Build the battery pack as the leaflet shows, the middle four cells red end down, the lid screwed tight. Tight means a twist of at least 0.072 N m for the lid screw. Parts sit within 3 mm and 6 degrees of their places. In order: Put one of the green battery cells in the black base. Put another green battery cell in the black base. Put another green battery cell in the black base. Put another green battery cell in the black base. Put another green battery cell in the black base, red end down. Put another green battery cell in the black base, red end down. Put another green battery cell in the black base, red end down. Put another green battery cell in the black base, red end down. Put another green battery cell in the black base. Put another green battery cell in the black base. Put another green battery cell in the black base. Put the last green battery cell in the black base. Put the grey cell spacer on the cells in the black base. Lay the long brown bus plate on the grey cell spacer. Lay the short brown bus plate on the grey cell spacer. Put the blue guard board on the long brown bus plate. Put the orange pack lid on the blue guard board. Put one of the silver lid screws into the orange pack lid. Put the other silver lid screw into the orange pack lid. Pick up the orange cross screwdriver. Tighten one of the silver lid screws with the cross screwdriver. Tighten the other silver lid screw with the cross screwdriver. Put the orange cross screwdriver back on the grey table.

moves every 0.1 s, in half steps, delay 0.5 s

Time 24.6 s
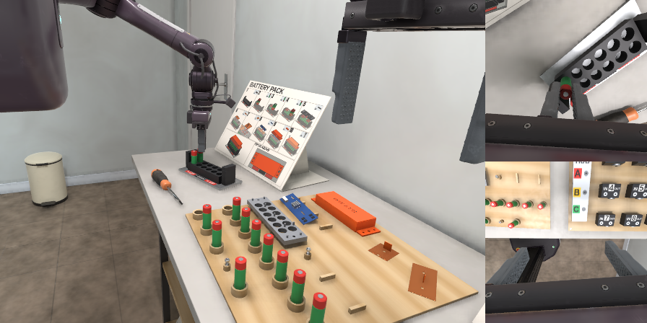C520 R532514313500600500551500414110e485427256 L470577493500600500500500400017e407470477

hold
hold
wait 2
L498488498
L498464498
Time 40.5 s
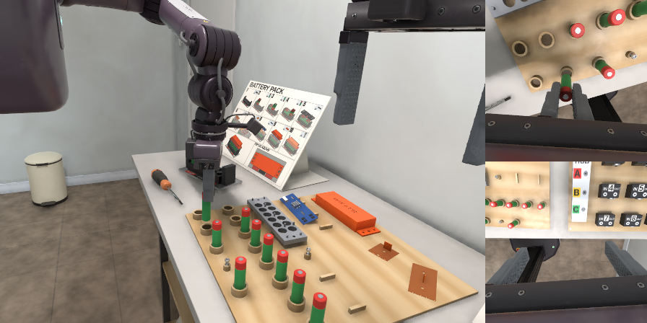C520 R532514313500600500551500414110e485427256 L485569399500600500500500400017e448472456

L481500625
L479498621
L479498623
L481498625
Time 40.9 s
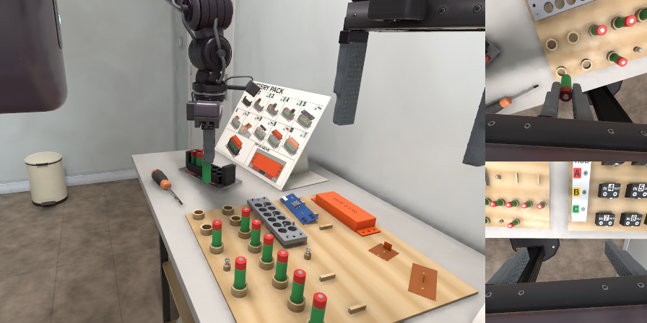C520 R532514313500600500551500414110e485426256 L483556416500600500500500400017e435456464

L479500625
L479500623
L481500621
L484512599
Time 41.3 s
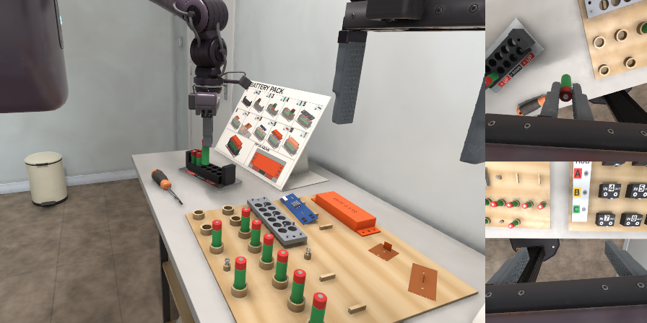C520 R532514313500600500550500414110e485427256 L479556443500600500500500400017e418457473

L488528573
L492544541
L496554516e518536502
L498554502e514532501
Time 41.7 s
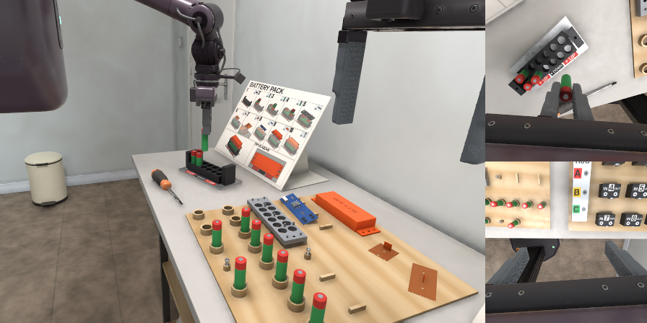C520 R532514313500600500551500414110e485427256 L476556471500600500500500400017e407458476

L498546498
L500524498
L498506498
hold
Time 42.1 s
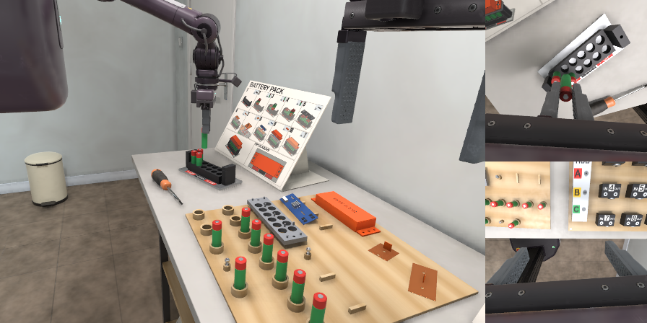C520 R532514313500600500551500414110e485427256 L474562488500600500501500400017e407461476

hold
hold
hold
hold
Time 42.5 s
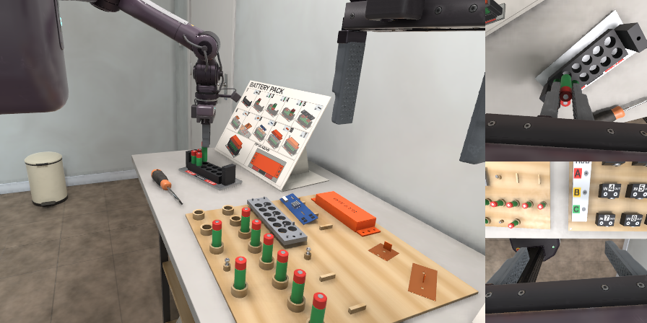C520 R532514313500600500551500414110e485427256 L474572489500600500500500400017e409467476

L500498498
hold
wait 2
L498500498
L498504498
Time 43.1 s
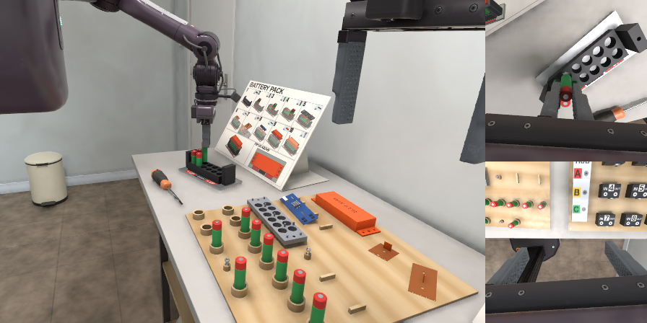C520 R532514313500600500551500414110e485427256 L474572489500600500500500400017e409467476

L498508498
L498510500
L498510500
L498510500
L498510498
L498510498
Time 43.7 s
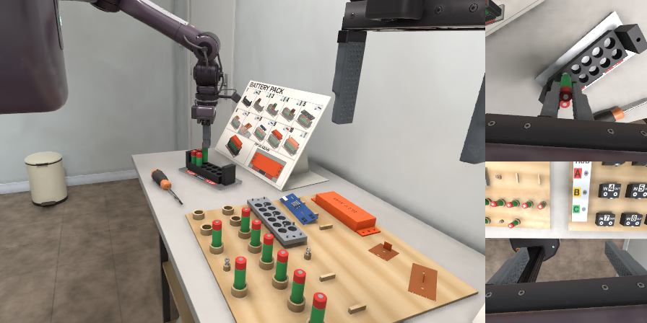C520 R532514313500600500551500414110e485427256 L474572489500600500500500400017e410467476

L498510500
L498508500
L498508500
L498510500
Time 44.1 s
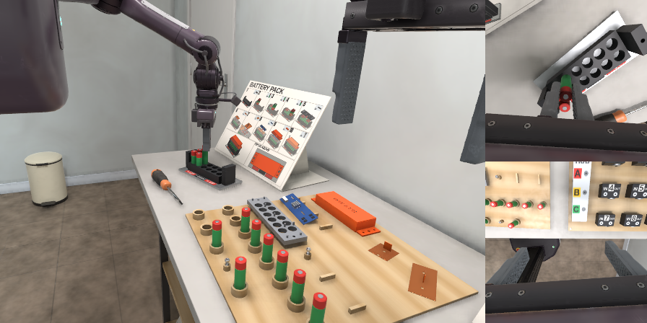C520 R532514313500600500551500414110e485427256 L474575489500600500500500400017e410468476

L498510500
L498506500
hold
hold
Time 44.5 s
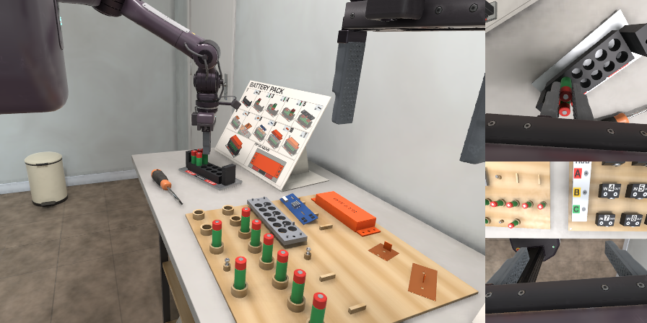C520 R532514313500600500551500414110e485427256 L474578489500600500500500400017e411469476

hold
hold
R498500496502502500500
R499502494504504500500
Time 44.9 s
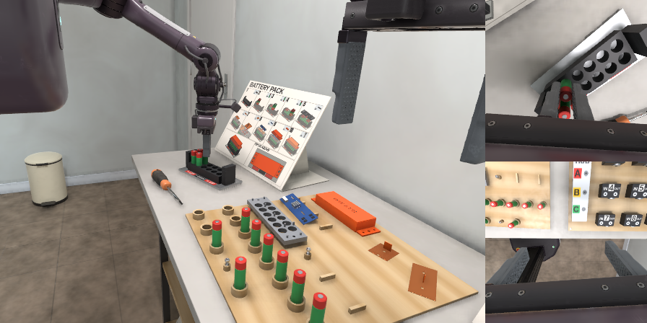C520 R532514313500600500551500414110e485427256 L474580489500600500500500400017e412470476

R501504492508504501500
R501508490510504501500
R499510490510506501500
R499512492512508503500
R499516494514506503500
R496520498516506504500
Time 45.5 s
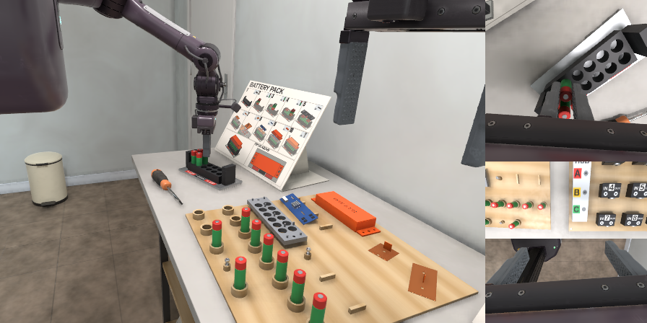C520 R532514313500600501549501413110e485428255 L474580489500600500500500400017e412470476

R494524503518506504500
R493528511520504504500e503554474
R490530521519500506500e511564475
R487532531519498506500e516566484
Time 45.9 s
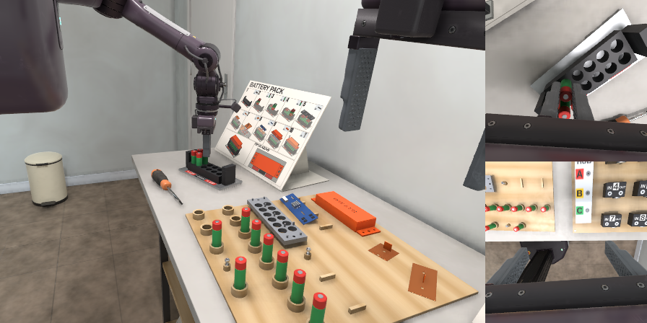C520 R532517311498599510545510411110e483434249 L474580489500600500500500400017e412470476

R486534541521496506500e519568490
R481534550521492508500e525574493
R478532560519488508500e536576504
R473530570519486506500e537572510
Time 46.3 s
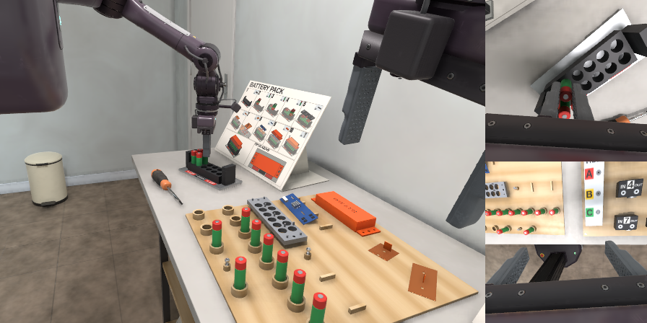C520 R532522312496597524541523412110e482444243 L474580489500600500500500400017e412470476

R468528579517482506500
R465522583516478504500
R461520584512474501500e554552540 Le502502498
R459516582510472499500e558540546
